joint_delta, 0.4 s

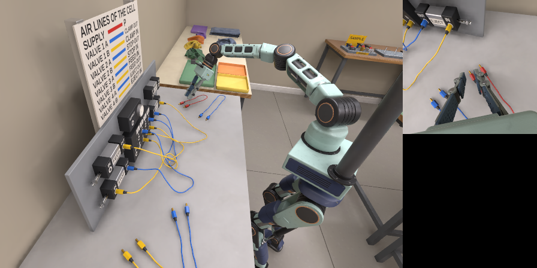R joints 35 76 65 54 -34 62 -64, 736 8 84, 20 49 -85, 92 -38 -1, 25. Torso joints 389. Base. Camera 3 850 692, 46 -63 -62, -76 -64 8

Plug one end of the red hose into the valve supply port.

R497517490494496486488500 B500500500
